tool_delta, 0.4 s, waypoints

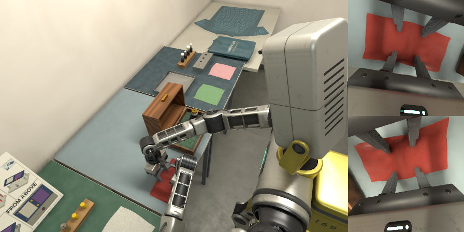R -110 894 466, 19 98 -10, -47 0 -88, 47. L -48 894 433, -26 96 14, 47 0 88, 47. Base. Camera 910, -5 73 68, 100 6 0

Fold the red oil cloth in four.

R504494488500500500497 L503506486500504500497
